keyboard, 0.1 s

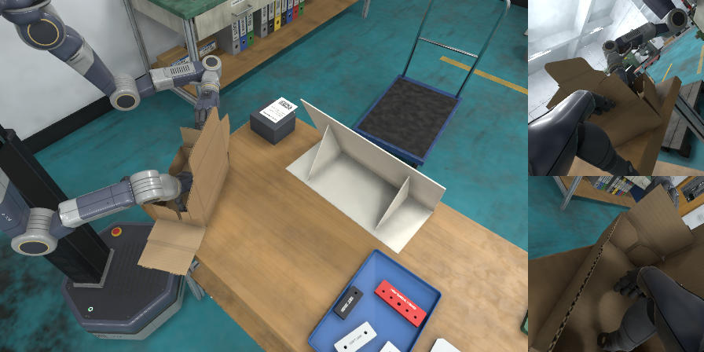R -220 841 568, 16 99 -4, 30 -1 95, 70, tips 14 3 124, 20 87 125, 4 89 125, -13 90 121, -27 92 108. L -197 788 790, 4 80 -60, 7 59 80, 96, tips 15 13 123, 21 -106 124, 4 -107 125, -12 -107 121, -27 -102 103. Base. Camera 1708, 0 79 61, 100 0 0

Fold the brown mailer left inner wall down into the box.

R> x1 L> d1 r3 s5 e1 x1 thumb 0 -2 0 index 0 6 2 middle 0 2 0 ring 1 2 -1 little -1 -1 0
